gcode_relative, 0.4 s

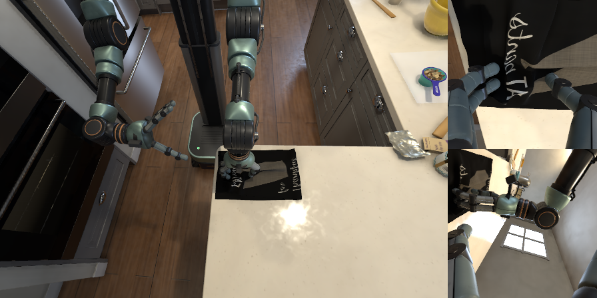R 575 59 1112, 3 100 -8, -33 9 94, 126, tips 0 -78 144, 12 104 128, -12 103 128. L 612 223 943, 4 -1 -100, 0 100 -1, 61, tips 0 40 145, 12 -38 147, -12 -38 146. Camera 859 242 1586, -47 -11 -88, -6 99 -9

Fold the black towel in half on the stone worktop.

T2 G91 G1 X0.6 Y0.4 Z-5.6 A0.0 B0.0 C0.0 S61.3
